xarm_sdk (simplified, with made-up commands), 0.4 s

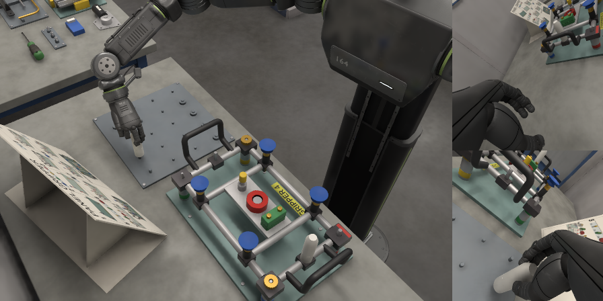R 505 -403 89, 0 0 -100, 24 97 0, 19, tips 13 22 104, 20 54 105, 5 54 105, -8 34 48, -18 34 44. L 435 507 235, 0 0 -100, -64 77 0, 32, tips 12 -17 104, 20 -61 106, 5 -62 105, -8 -34 55, -18 -33 50. Base. Camera 891 315 943, -47 -46 -76, -71 70 1
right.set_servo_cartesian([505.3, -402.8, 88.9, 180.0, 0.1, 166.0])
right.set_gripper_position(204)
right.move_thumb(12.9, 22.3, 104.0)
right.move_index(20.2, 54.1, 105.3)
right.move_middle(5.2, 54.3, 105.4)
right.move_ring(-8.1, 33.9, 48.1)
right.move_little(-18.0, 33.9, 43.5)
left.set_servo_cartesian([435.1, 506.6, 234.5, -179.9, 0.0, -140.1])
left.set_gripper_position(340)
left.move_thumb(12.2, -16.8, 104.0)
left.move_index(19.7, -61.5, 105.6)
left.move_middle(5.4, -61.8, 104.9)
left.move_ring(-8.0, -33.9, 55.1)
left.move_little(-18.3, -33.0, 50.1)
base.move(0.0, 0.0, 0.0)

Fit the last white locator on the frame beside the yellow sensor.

right.set_servo_cartesian([486.5, -365.8, 173.0, 179.9, 0.0, 166.0])
right.set_gripper_position(48)
right.move_thumb(13.8, 34.6, 100.7)
right.move_index(19.1, 48.5, 103.4)
right.move_middle(5.1, 47.6, 102.9)
right.move_ring(-8.2, 34.4, 47.5)
right.move_little(-17.8, 34.4, 42.8)
left.set_servo_cartesian([434.7, 506.8, 234.6, -179.9, 0.0, -140.1])
base.move(0.0, -0.1, 0.0)
